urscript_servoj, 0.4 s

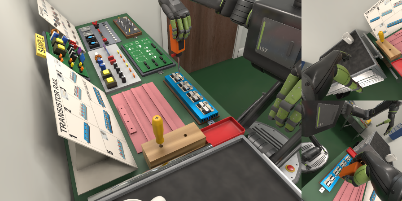R joints 116 59 -84 98 137 -90 -46, 380 -208 1049, 1 0 -100, -13 99 0, 35, tips 17 21 125, 20 72 125, 4 71 126, -13 71 121, -28 67 109. L joints 102 50 -46 98 76 -115 39, 457 287 1125, 0 0 -100, -100 0 0, 96, tips 15 12 123, 21 -106 124, 4 -106 125, -13 -107 122, -28 -104 102. Torso joints 276. Base. Camera 814 425 1431, -30 -67 -68, -87 49 -10
servoj([2.0241, 1.0214, -1.4727, 1.7129, 2.3925, -1.5720, -0.8115]) # right
rq_move(161) # right
set_thumb([0.017, 0.021, 0.125]) # right
set_index([0.020, 0.072, 0.125]) # right
set_middle([0.004, 0.071, 0.126]) # right
set_ring([-0.013, 0.071, 0.121]) # right
set_little([-0.028, 0.067, 0.109]) # right
servoj([1.7801, 0.8776, -0.8073, 1.7092, 1.3327, -2.0097, 0.6724]) # left
rq_move(0) # left
set_thumb([0.015, 0.012, 0.123]) # left
set_index([0.021, -0.106, 0.124]) # left
set_middle([0.004, -0.106, 0.125]) # left
set_ring([-0.013, -0.107, 0.122]) # left
set_little([-0.028, -0.104, 0.102]) # left
set_torso([0.276])
set_base([0.000, 0.000, 0.0000])

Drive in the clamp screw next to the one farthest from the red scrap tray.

servoj([2.0878, 0.9965, -1.5449, 1.8638, 2.2878, -1.3428, -0.5228]) # right
rq_move(199) # right
set_thumb([0.019, 0.063, 0.107]) # right
set_index([0.020, 0.049, 0.118]) # right
set_middle([0.004, 0.058, 0.121]) # right
set_ring([-0.013, 0.068, 0.120]) # right
set_little([-0.028, 0.068, 0.109]) # right
servoj([1.7816, 0.8748, -0.8086, 1.7023, 1.3304, -2.0094, 0.6692]) # left
set_torso([0.274])
set_base([0.000, 0.000, 0.0003])
